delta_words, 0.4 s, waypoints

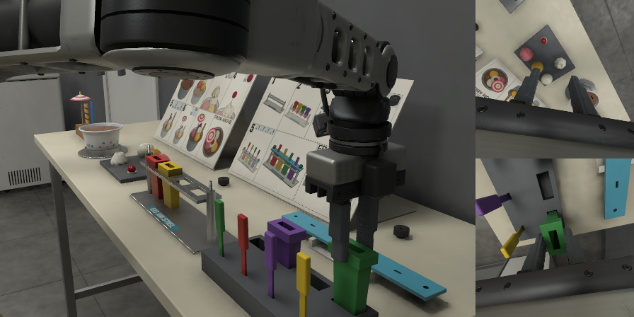R 134 262 529, 1 100 0, 86 -1 50, 29. L -301 113 1164, 1 100 0, -95 1 31, 46. Base. Camera 374, 0 27 96, 100 1 0

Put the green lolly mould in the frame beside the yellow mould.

R left 21 up 63 away 29 tipaway 0 close 27 L right 0 B500500500
